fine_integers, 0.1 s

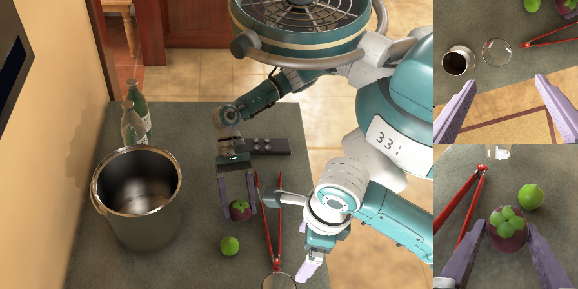R 269 -232 39, 45 66 -61, 83 -56 1, 54. L 350 -18 248, -2 -10 -99, -82 -57 7, 80. Camera 703 122 946, -46 -46 -76, -71 71 0
26908,-23180,3884,-22049,-11781,-10921,5371,34969,-1760,24767,26970,-14103,478,8000

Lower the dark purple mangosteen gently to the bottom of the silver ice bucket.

26922,-23183,6870,-22008,-11772,-10940,4829,34977,-1767,24762,26971,-14101,478,8000
